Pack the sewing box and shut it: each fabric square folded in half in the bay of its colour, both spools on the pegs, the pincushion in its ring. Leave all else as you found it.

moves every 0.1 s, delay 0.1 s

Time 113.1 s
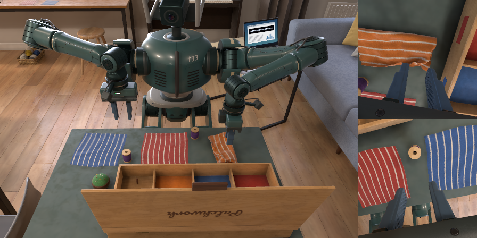C538 R454645433500600500400500497035e386584465 L546664426500600500497500400023e611595460

L500511502500514500500
L500513502500515500495
L501516502500517500500
L500518503500517501500
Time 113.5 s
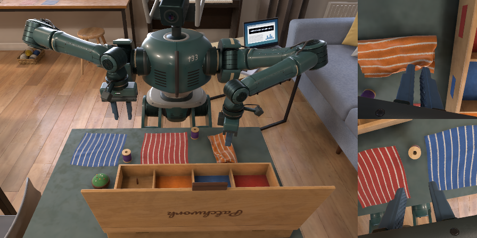C538 R454645433500600500400500497035e386584465 L546669427500600500477500403009e612597459

L500519503500517501500
L500519503500516500500
L499519503500515500500e498505495
L499518503500513500503
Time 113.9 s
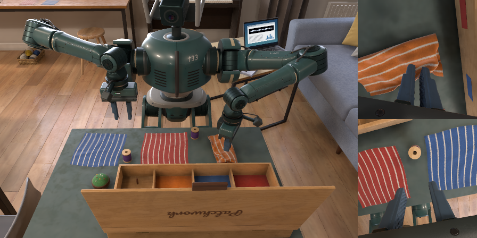C538 R454645433500600500400500497035e386584465 L546677428500600500454500411009e612602458

L500517502500512500503
L501517502500510500503
L500515502500508500495
L500513502499506500500
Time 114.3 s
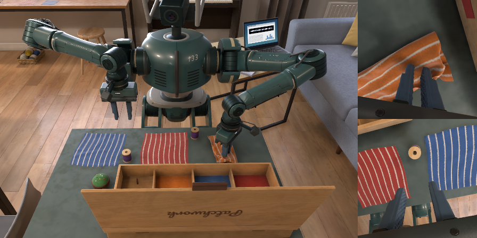C538 R454645433500600500400500497035e386584465 L546684429500600500439500421012e612604456

L500508502499504500500
hold
hold
L500501500501500500511
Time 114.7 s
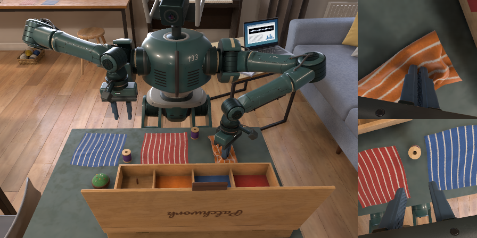C538 R454645433500600500400500497035e386584465 L546687430500600499434499425003e612606455

L499501499
L497502497500499500522
L496502495500499500500
L497502495501500500516
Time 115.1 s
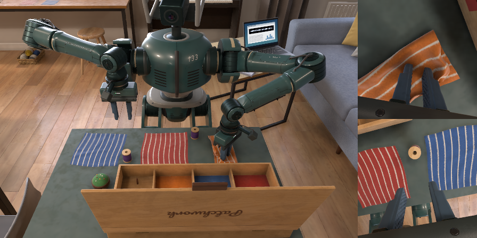C538 R454645433500600500400500497035e386584465 L545687429500600499434499425021e611606454

L496502495500500500500
L496502495500500500514
L495502494
L495502494500499500513
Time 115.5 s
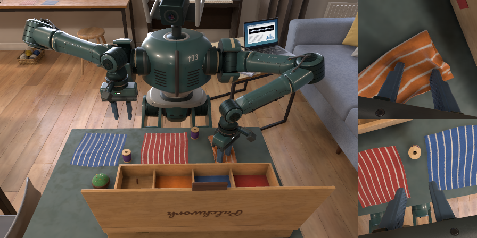C538 R454645433500600500400500497035e386584465 L544687427500600500434500425045e609606452

L495502495
L495502495500500500511
L496502495
L496502495
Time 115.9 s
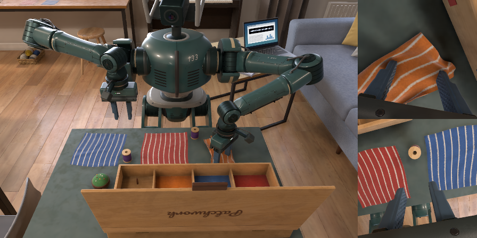C538 R454645433500600500400500497035e386584465 L542687425500600500434500425065e607606451

hold
hold
hold
L500494499500498500497
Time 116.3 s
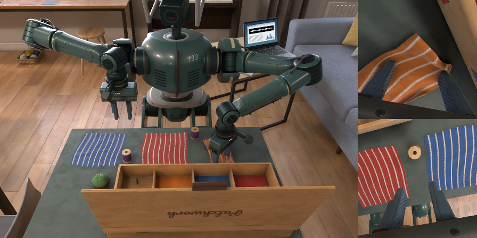C538 R454645433500600500400500497035e386584465 L541687424500600500434500425066e607606450

L500486499500497500492
L499481499500496500500
L500481500500495500500e500489505
L500482500500493500500
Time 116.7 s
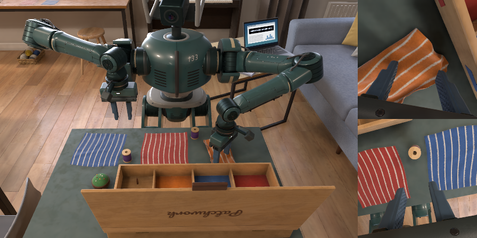C538 R454645433500600500400500497035e386584465 L541683424500600499436500423058e607604451

L500482500501492500494
L500483500501490500500
L500483500500488500496
L500483501500487500500
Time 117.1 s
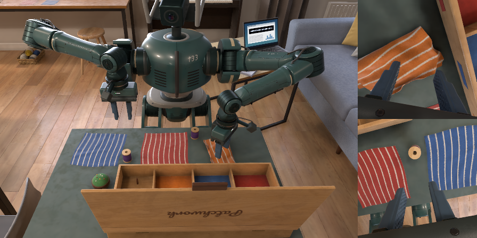C538 R454645433500600500400500497035e386584465 L541675424500600500446500416052e607600453

L499483501500486500497
L499486500500484500500
L499489500500484500500
L499491501500484500500e498491503
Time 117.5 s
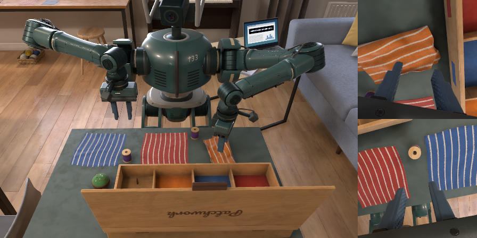C538 R454645433500600500400500497035e386584465 L541668424500600500465500406045e607597455

L499493501500484500496
L500495501500485500500
L500497500500486500500
L499498500500487500500
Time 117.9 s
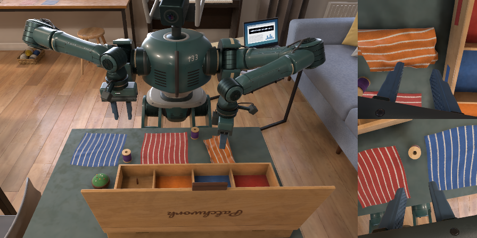C538 R454645433500600500400500497035e386584465 L540665425500600500487500401041e607594456

L499499501500489500500
L500500501500493500500
L500500500
hold
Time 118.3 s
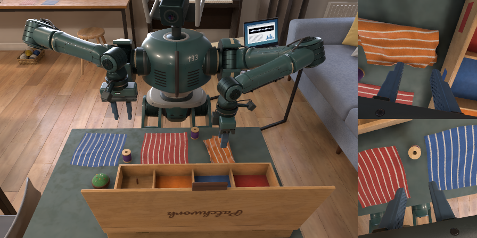C538 R454645433500600500400500497035e386584465 L540664425500600500503500400041e607593456

hold
L499504506500500497496
L498508512500500495491
L497512517500500493500
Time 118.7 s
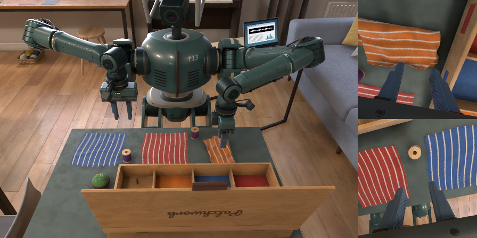C538 R454645433500600500400500497035e386584465 L540666426503600500504500400035e606593455

L497515518500500493496e486493492
L497518520501500493500
L497520520501500493500
L498523518500500495500
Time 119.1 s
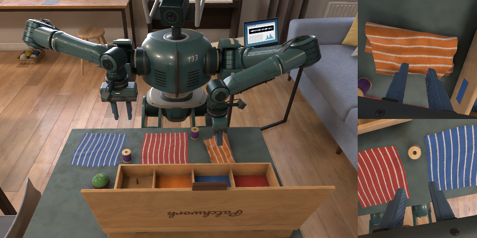C538 R454645433500600500400500497035e386584465 L538672434513599500504500400028e600591452

L498524516500501497500
L499523513500500498500
L500521510500500499503
L500519508
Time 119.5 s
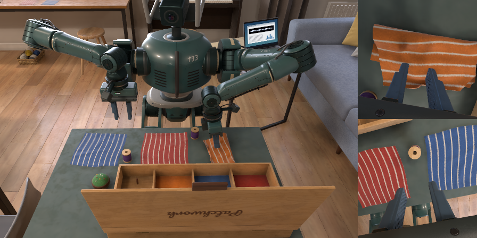C538 R454645433500600500400500497035e386584465 L538682440518598500503500400028e595593447

L500515505500500500496
L500509503
hold
hold
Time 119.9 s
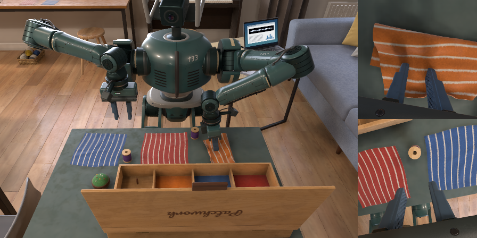C538 R454645433500600500400500497035e386584465 L538687442518598500503499400027e593596444

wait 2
L502502501500502500500
L503502502500504500500
L506502504501506500500e503498503
L507502505501507500500
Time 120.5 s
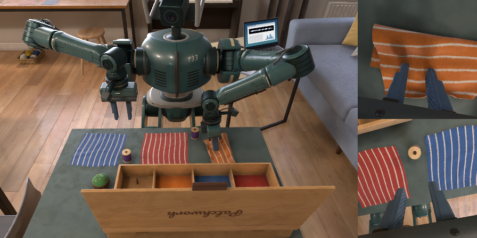C538 R454645433500600500400500497035e386584465 L538687442517598499500499400027e594596444

L508502505500508500500
L509502504500508499500
L509502504501508499500
L508502504501507499500
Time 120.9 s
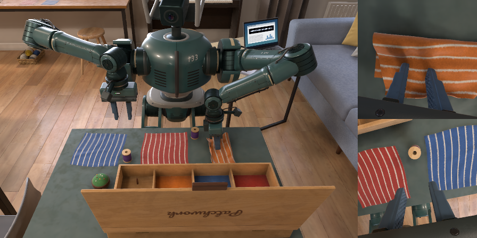C538 R454645433500600500400500497035e386584465 L541687444517599497490499401027e597595446

L507502503500506500500
L506501502500505500500
hold
hold
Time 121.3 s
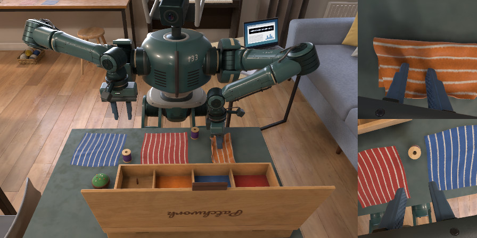C538 R454645433500600500400500497035e386584465 L543687445516599496481499402027e599596448

L502501500500501499500
hold
hold
L501500500
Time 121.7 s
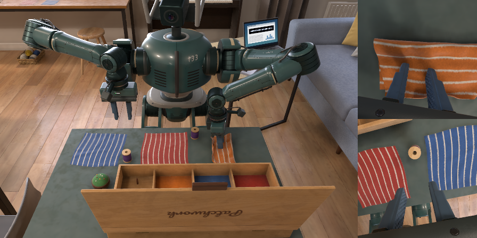C538 R454645433500600500400500497035e386584465 L543687445517599496479499402027e600596448

L501494500
L500486500
L500479500
L500477499500499500504
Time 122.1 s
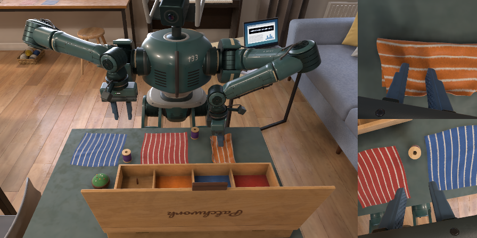C538 R454645433500600500400500497035e386584465 L544683445517598496479500402027e600594450

L500476494500498502500
L499476489501496503500e509491514
L499477482501494504500
L499479476501492506503
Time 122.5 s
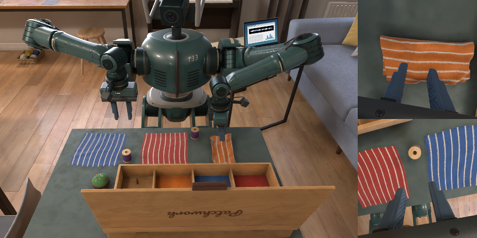C538 R454645433500600500400500497035e386584465 L543673442514599497484500401031e604590455

L499483473501490507500
L499486472501490507500
L498490474500491506500
L499492478500492506500
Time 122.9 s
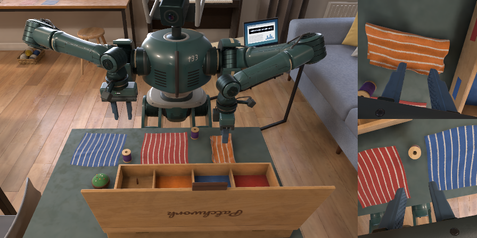C538 R454645433500600500400500497035e386584465 L543666431504600500497500400034e607591458

L500495486500495504500
L500499495500498501505
hold
hold
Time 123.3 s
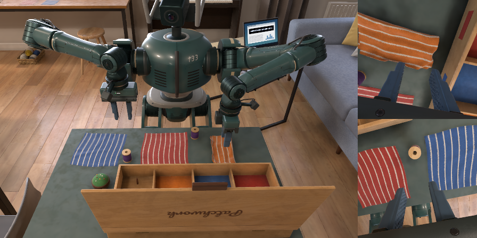C538 R454645433500600500400500497035e386584465 L543664426500600500504500400039e608593459

L500500500
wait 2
L501505497502500500500
L502510493504500500504e496503494
L502515491505500500500e495505491
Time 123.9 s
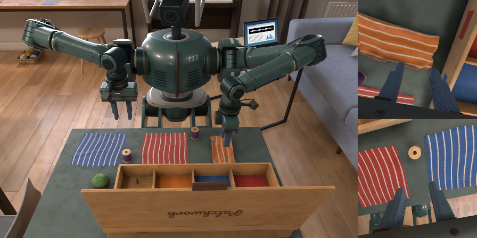C538 R454645433500600500400500497035e386584465 L543665426500600501504501400039e608593458

R500500500 L502516491505500501500e495507490
L502520492505500501500
L501523492504500500500
L500524494
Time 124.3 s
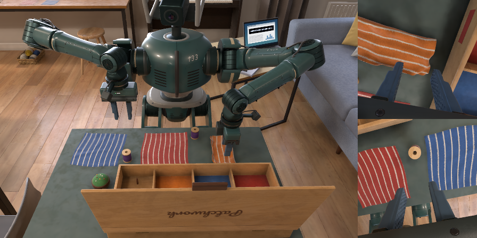C538 R454645433500600500400500497035e386584465 L544672422499600509503509400043e606596454

L500524497
L500523499500500500503
L500521500
L500518500499500501497
